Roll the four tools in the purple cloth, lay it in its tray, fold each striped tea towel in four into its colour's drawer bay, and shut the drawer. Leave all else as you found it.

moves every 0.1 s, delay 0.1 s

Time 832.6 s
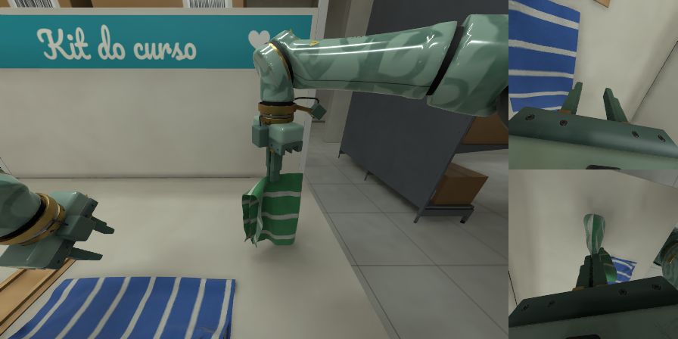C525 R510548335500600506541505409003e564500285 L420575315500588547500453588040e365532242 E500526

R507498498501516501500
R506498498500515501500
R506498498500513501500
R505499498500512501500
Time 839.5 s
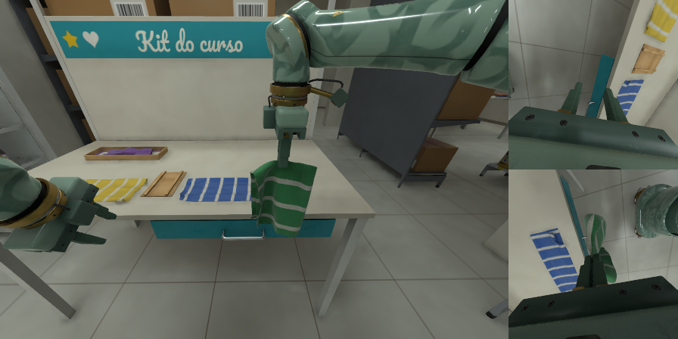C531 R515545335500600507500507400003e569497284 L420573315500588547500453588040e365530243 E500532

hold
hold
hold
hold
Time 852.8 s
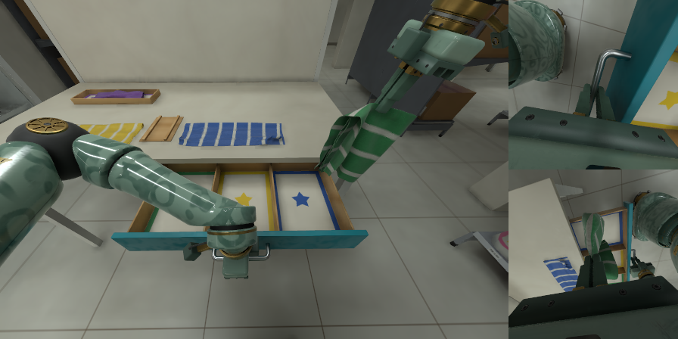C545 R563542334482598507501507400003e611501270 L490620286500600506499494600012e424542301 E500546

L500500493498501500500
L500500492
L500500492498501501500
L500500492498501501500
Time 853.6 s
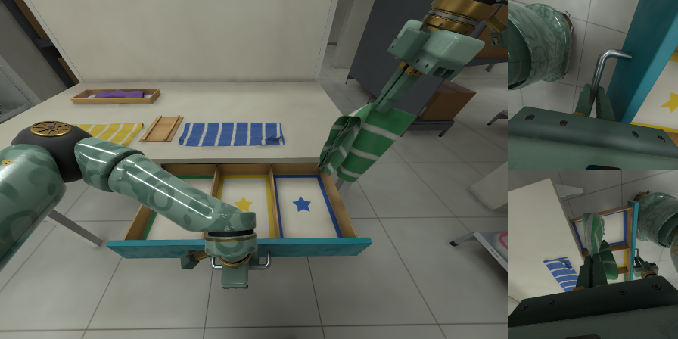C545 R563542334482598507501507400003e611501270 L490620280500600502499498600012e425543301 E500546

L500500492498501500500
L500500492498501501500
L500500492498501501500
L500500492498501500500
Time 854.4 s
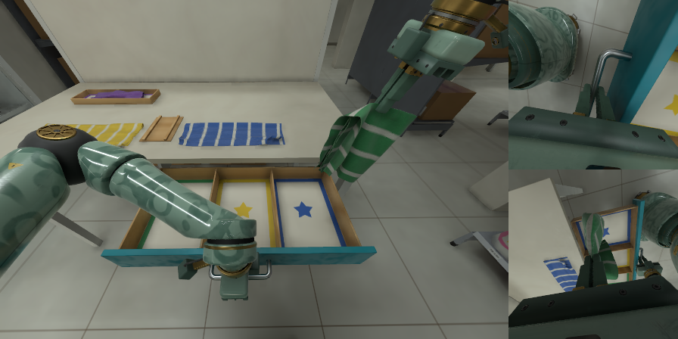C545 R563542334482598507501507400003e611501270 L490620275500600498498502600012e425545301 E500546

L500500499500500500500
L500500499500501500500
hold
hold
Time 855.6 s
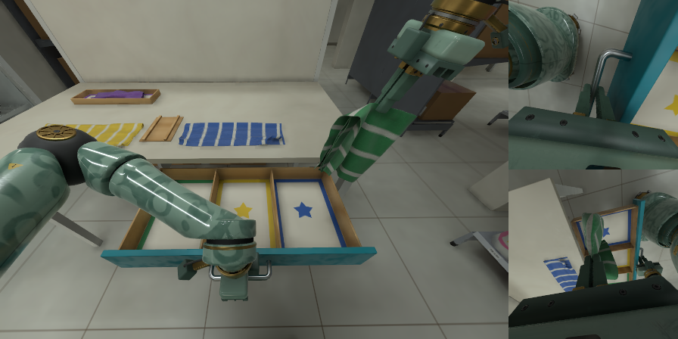C545 R563542334482598507501507400003e611501270 L490620275500600498498502600012e425545301 E500546

hold
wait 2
L500500499499501501505
hold
L500500500499501500507
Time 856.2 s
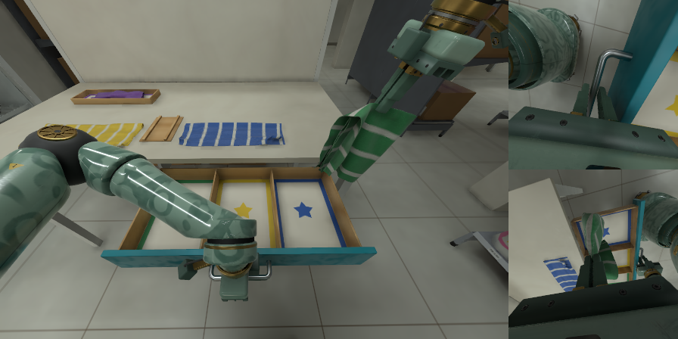C545 R563542334482598507501507400003e611501270 L490620275500600497499503600017e425545301 E500546

L500500501
hold
L500497500
L499492500
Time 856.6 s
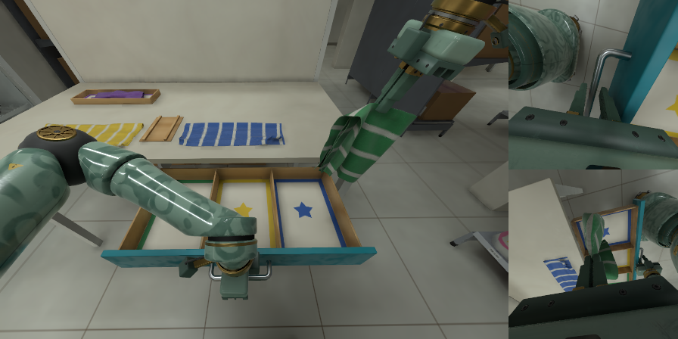C545 R563542334482598507501507400003e611501270 L490620276500600496500504600024e425545301 E500546

L499485500
L500478500
L501473500
L500471501500500500504
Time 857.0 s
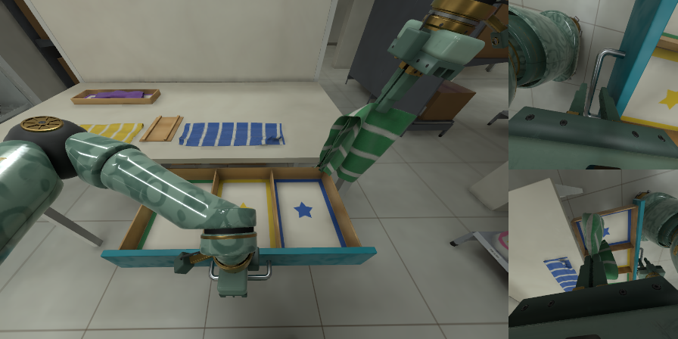C545 R563542334482598507501507400003e611501270 L490613276500600496500504600024e424541301 E500546

L498471501501500500500
L497471503501501500503
L491471508502504500500
L483471513503506500504
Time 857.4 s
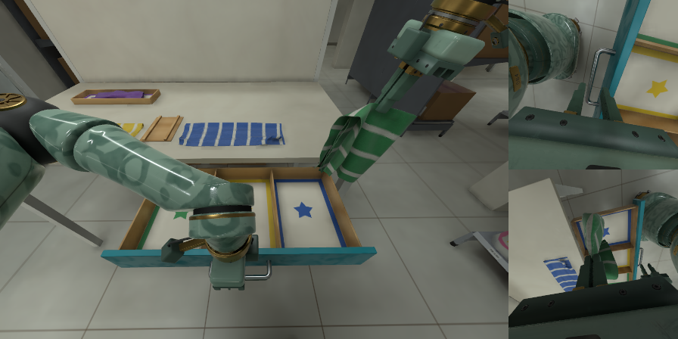C545 R563542334482598507501507400003e611501270 L489600277500600498501502600028e422533301 E500546

R499499499 L476472517504508501500
R498499499 L473473520505509501500
R494500499 L472477520505510501500
R489500498 L472482520505510501504
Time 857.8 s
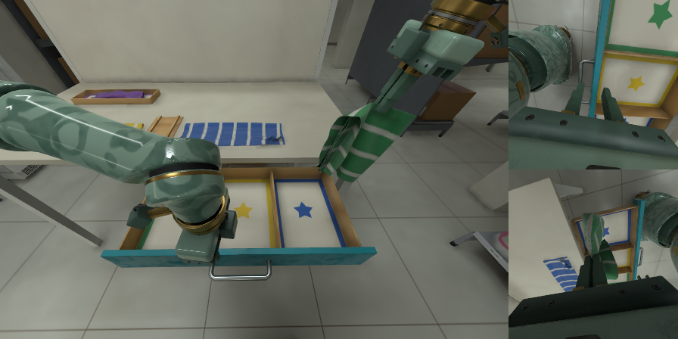C545 R562542334482598507501507400003e611501270 L479588285500600504513496599032e411522296 E500546

R484500498 L472485520505511501500
R479501498 L471486520505512501500
R475501498500500499500 L468486521505513502500
R472500498 L465487523505514503503
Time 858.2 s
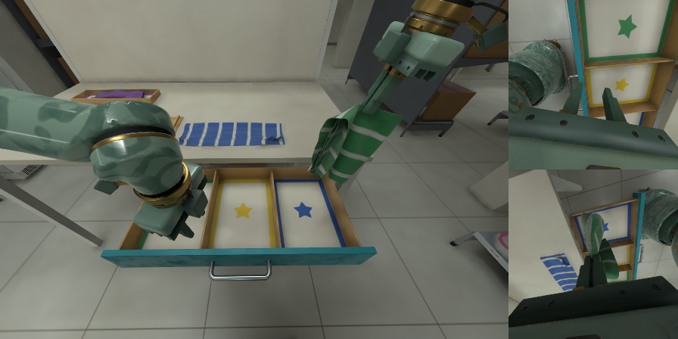C545 R553543333482598507501507400003e607500274 L465581295500599512532489594036e393516284 E500546

R469499498 L462487524505516503500
R467500498 L461487524505517503500
R465500497 L460487524506517504500
R464501497500501499500 L460487525506517504503
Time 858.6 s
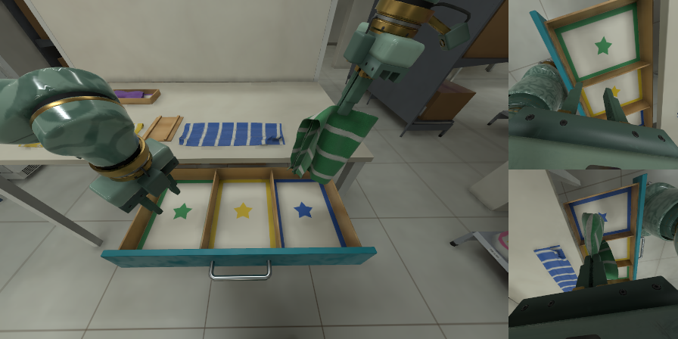C545 R542543332483598507501507400003e602499277 L451577304501598518552484584039e383515274 E500546

R463501497 L461488525505517504500
R461501497 L461489525505517505500
R462501496 L462490523505517506500
R464501496501500500500 L463491522505516506500
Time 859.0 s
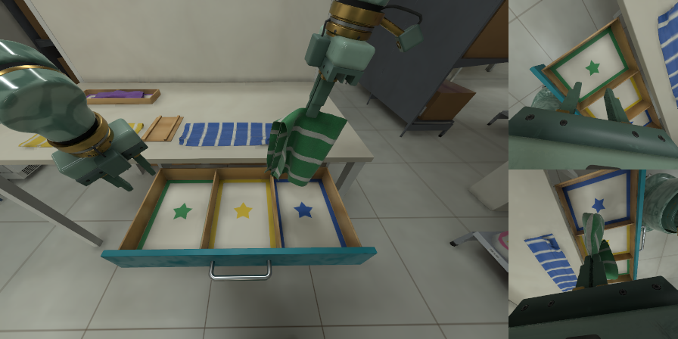C545 R525544331484599507500507400003e592498283 L434572315501597525572482567042e374517263 E500546

R465502496 L464492520505515505500
R467502496500500500500e472495508 L466492519505515505503
R470502497 L470493518504513505500
R473501497501500500500 L474494516504512505500
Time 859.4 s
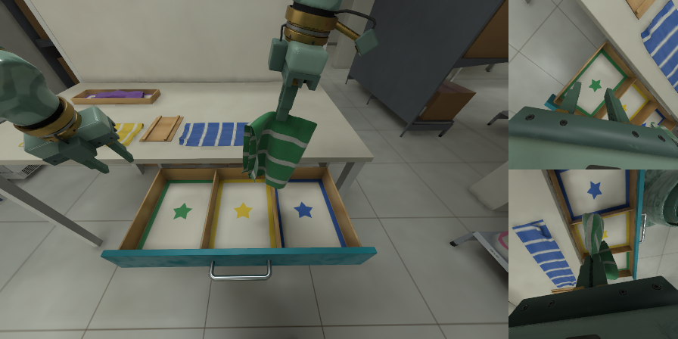C545 R509545330485599507501507400003e578496287 L418568324501595532588484546045e369521254 E500546

R477501497 L479495514503510504500
R481499498500500499500 L482496512503508503500
R486499499 L487497509502506503500
R491499499 L491498505501504502500
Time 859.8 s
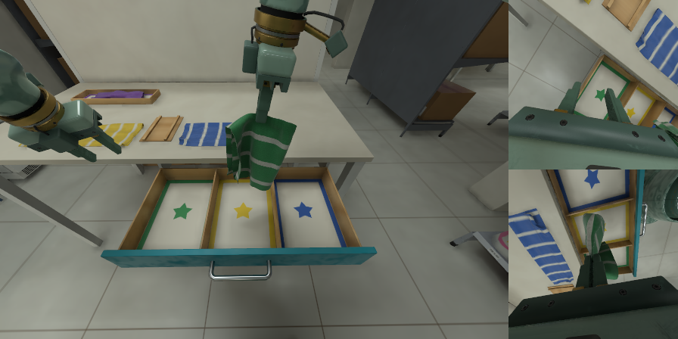C545 R501545329486599507501507400003e571496289 L410567330500593536593487533045e367522252 E500546

L495498502
R499499499
hold
hold
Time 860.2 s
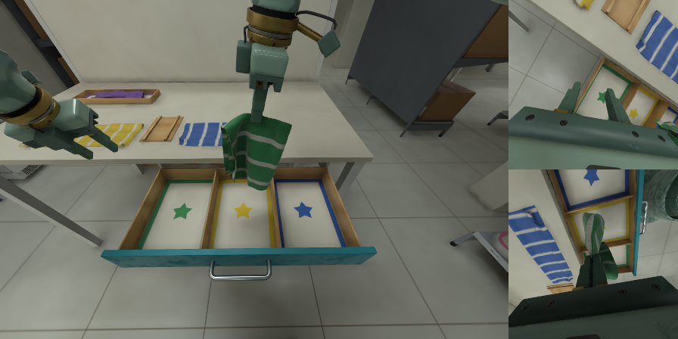C545 R500545329486599507501507400003e570496289 L409567330500593536594487532045e367522251 E500546

hold
hold
L501499499
hold
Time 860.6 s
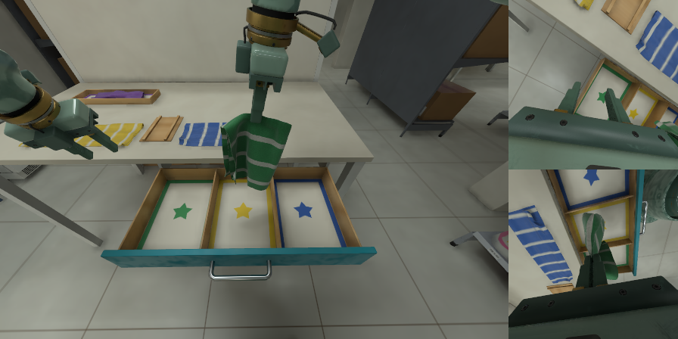C545 R500545329486599507501507400003e570496289 L409567330500593536594487532045e367522251 E500546

L501499500
L501499500
hold
hold
hold
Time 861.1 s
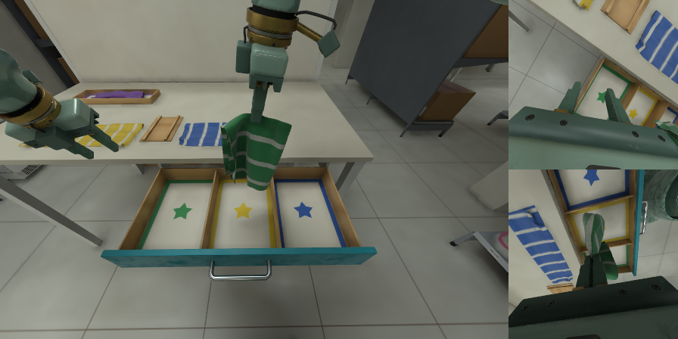C545 R500545329486599507501507400003e570496289 L409567330500593536594487532045e367522252 E500546

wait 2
B500501500
B502508500
B505520501
B508533501
B510544501
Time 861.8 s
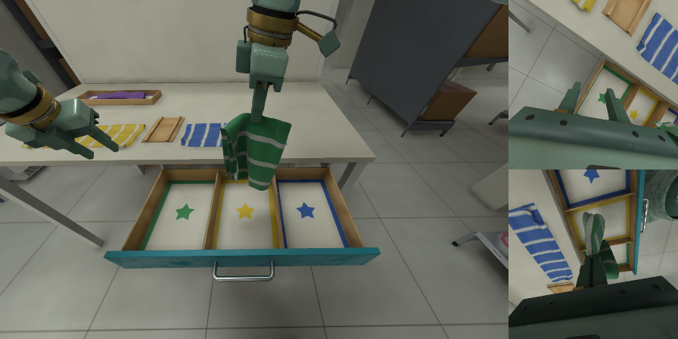C545 R500545329485599507501507400003e569496289 L409566330500593536594488532045e366522252 E500546

B512553502
B513559502
B514562502
B514562502
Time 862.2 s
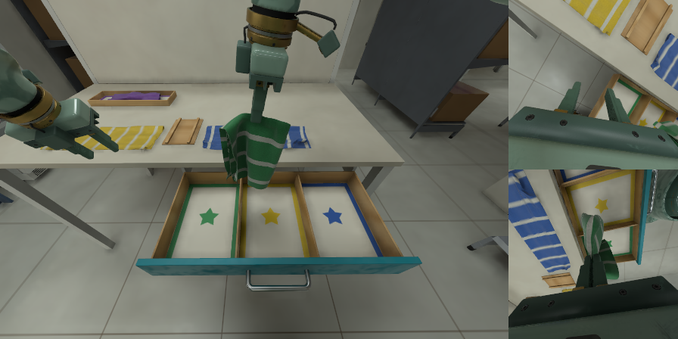C545 R500545329486599507501507400003e570496289 L409567330500593536594488532045e367522252 E500546

B514560502
B513554502
B511546502
B508535501
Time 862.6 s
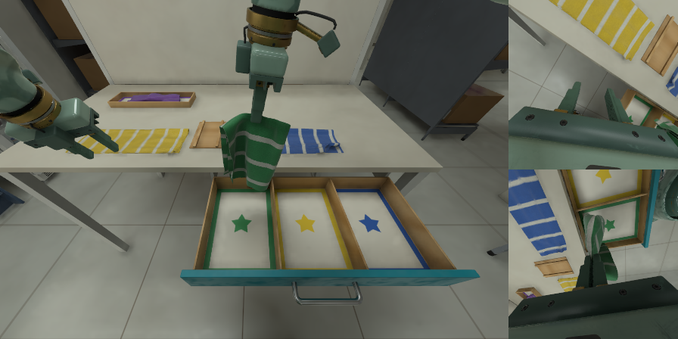C545 R500545329486599507501507400003e568496289 L409567330501593536594487532045e366522252 E500546

B505523500
hold
hold
hold
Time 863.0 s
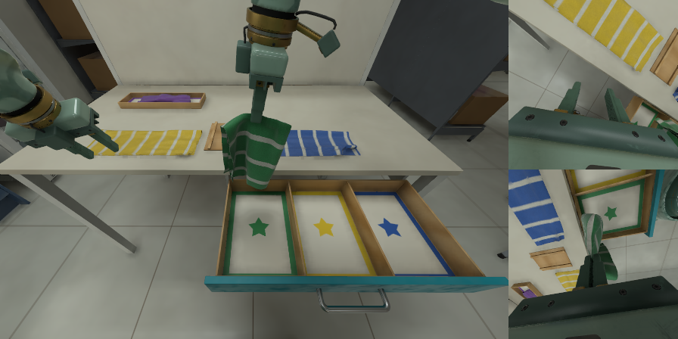C545 R500545329486599507501507400003e570495289 L409567330501593536594487532045e368522252 E500546

hold
hold
hold
hold
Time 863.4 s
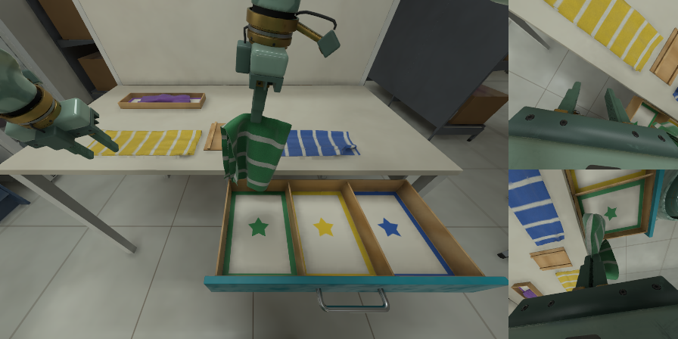C545 R500545329486599507501507400003e570496289 L409567330500593536594487532045e368522252 E500546

hold
hold
hold
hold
